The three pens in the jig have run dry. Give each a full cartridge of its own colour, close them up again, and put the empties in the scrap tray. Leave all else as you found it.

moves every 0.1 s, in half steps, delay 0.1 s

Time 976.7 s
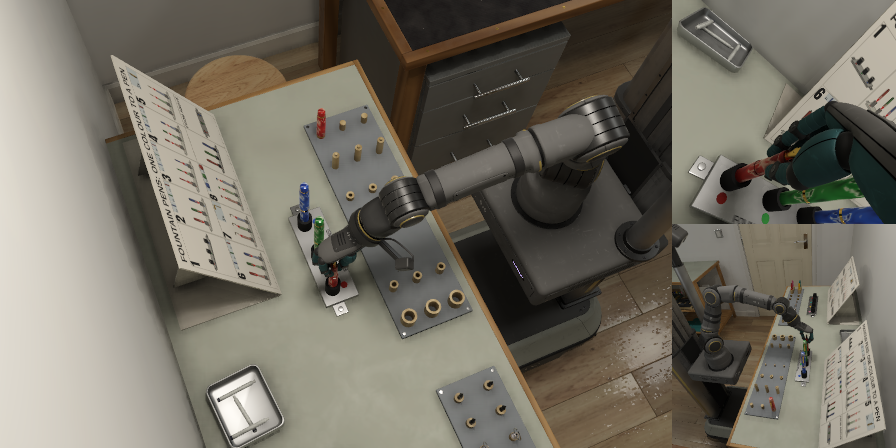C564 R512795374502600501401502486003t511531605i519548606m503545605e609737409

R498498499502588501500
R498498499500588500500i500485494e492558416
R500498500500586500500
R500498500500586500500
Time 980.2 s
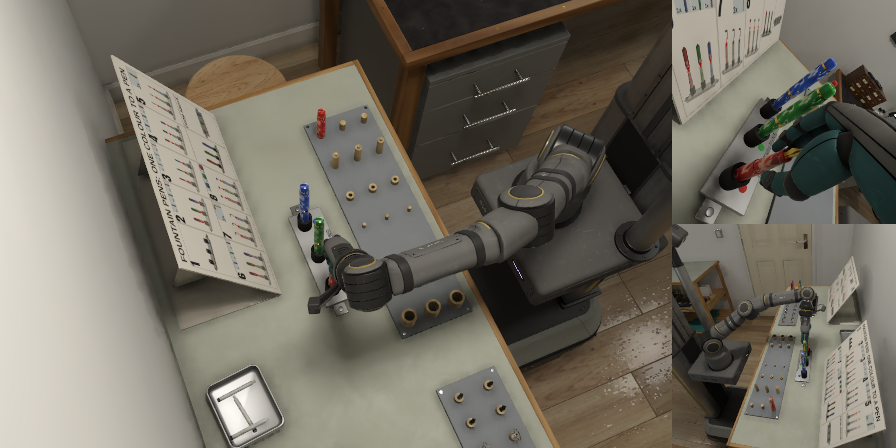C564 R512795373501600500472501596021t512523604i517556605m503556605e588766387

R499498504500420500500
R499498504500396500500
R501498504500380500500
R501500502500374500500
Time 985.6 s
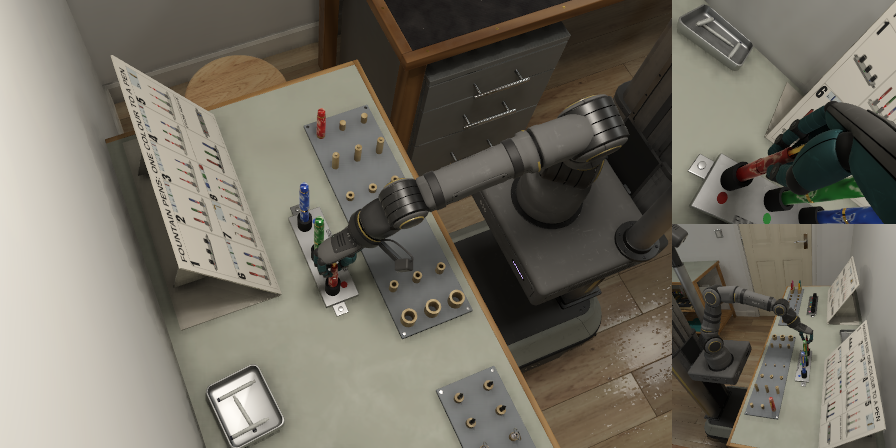C564 R512797374501600501402501482001t510531603i519548605m504540603e608737410

hold
hold
Rt510523489
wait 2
Rt505512496i498490496m500499500
Rt499500500i500499500m500499500
Rt500499500i500501500m500501500
Rt500499500i500502500m500502500
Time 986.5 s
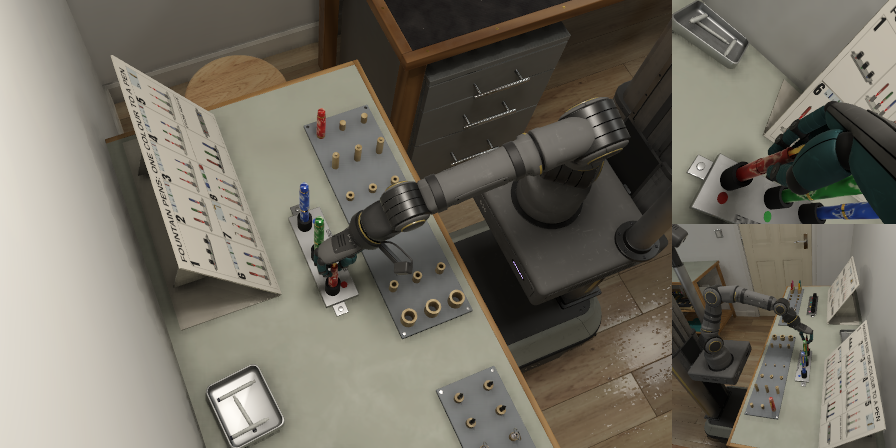C564 R512797374501600501401501484002t510530604i519549605m504541604e609737409

Rt501499500i500502500m500503500
Rt501498500i500503500m500504500
Rt502493500i500506500m500513501
Rt503493500i499505499m500516501
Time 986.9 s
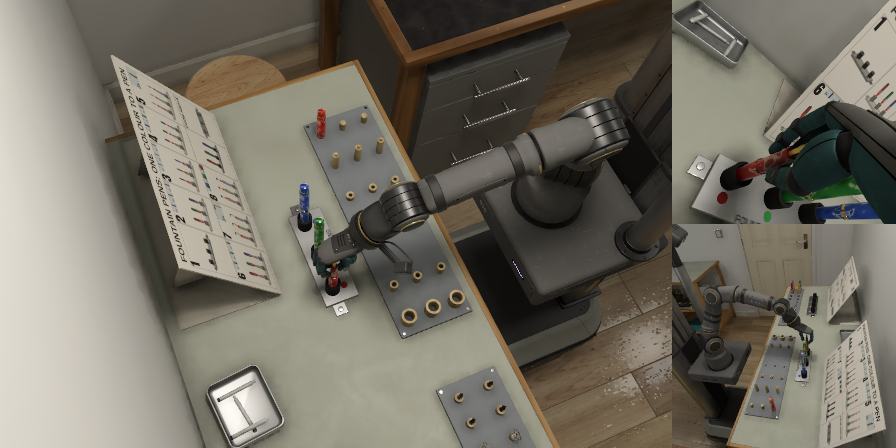C564 R512797374501600501401501484006t509528604i519552606m504543603e609737409

Rt502496500i499502500m500514501
Rt501500500m500504501
Rm500499501
R501500498m500497501
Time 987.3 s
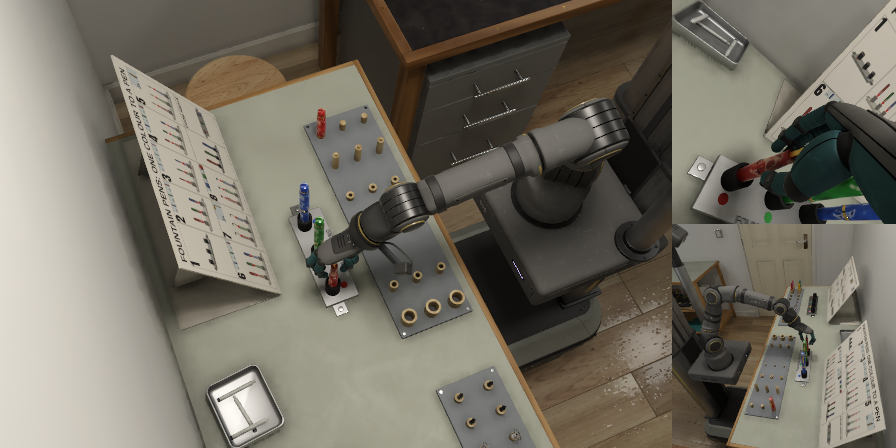C564 R512797374501600501401501484022t512523604i518556605m504559605e609737409

hold
hold
hold
Rt501500501
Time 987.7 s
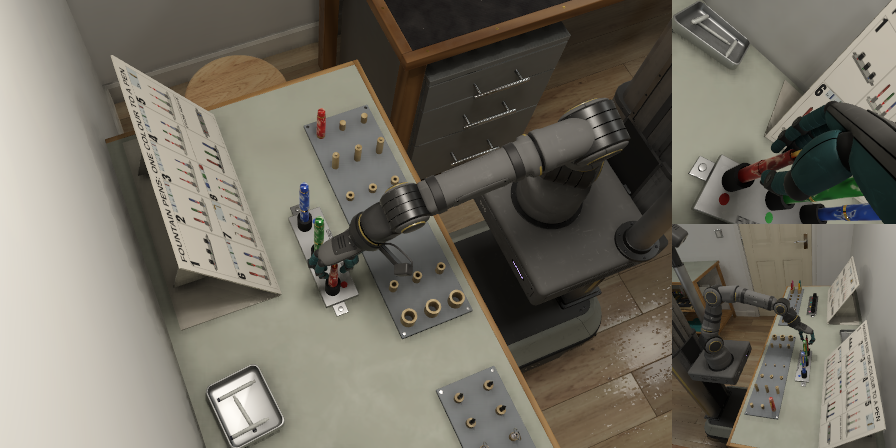C564 R512797374501600501401501484019t512523604i518555606m504556606e609737409

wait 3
Rt500506500i499494500m499494500
hold
Rt500506500i500494500m500494500
Rt500506500i500494500m500494500
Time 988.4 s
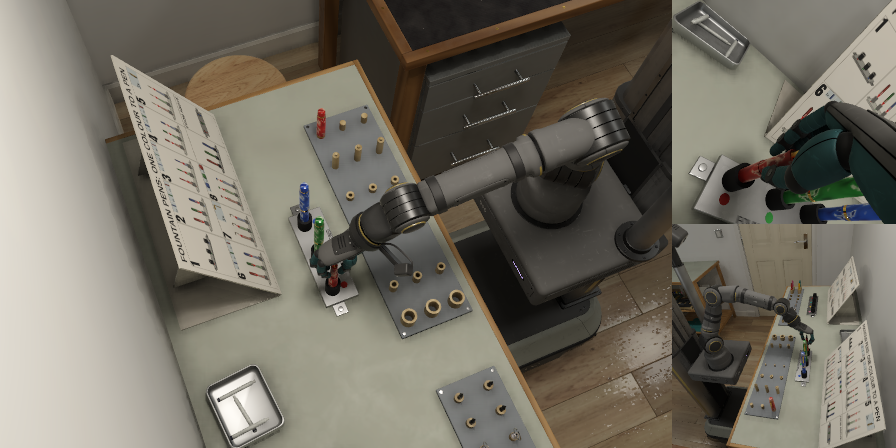C564 R512797374501600501401501484010t513528605i517551606m503551606e609737409

Rt500501499i500498499m500494499
R498500499t500503499i500497499m500498499
Rt500508497i500495498m500498498
Rt501513496i500492497
Rt501511497i499494498
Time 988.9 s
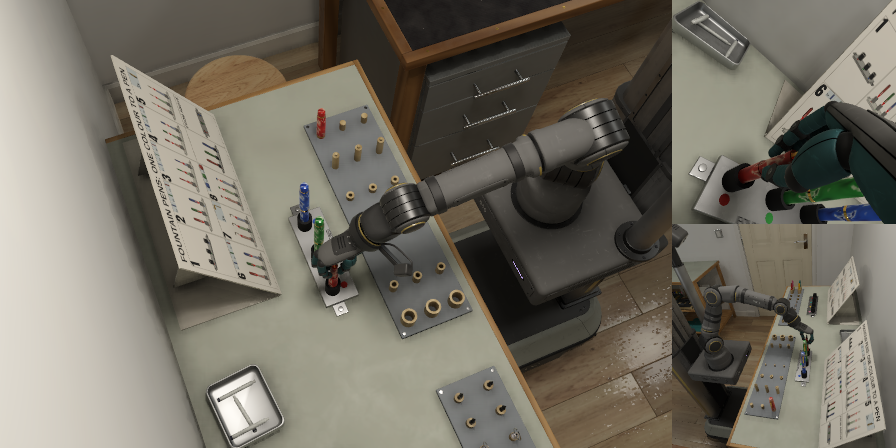C564 R512797374501600501401501484006t513529605i518548606m503548605e609738409

Rm501497499
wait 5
R498500501
hold
hold
R498500501500488500500
R498500501500476500500
R498498501498464499500
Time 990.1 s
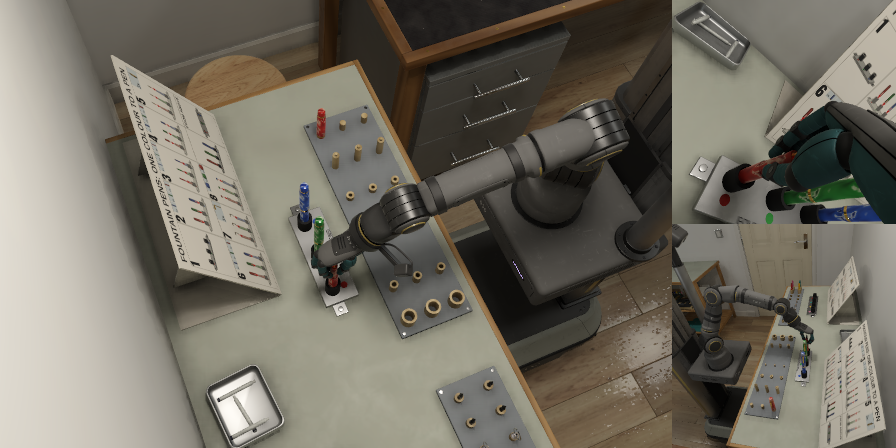C564 R512797373501600502401501483006t513529605i517548605m504548606e608738409

R499498502498460499500t500511496i500494498
R498498501498458499500t499513496i500493498m500496498
R498498501500458500500
R498498501500458500500
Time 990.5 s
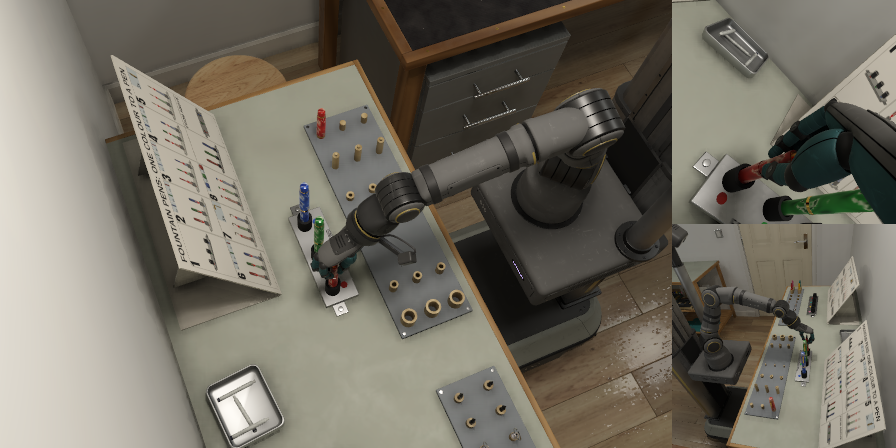C564 R512797374501600501407501464005t514530605i518548605m504547605e607736413

R498498501499460502500
R498498501498470501500
hold
hold
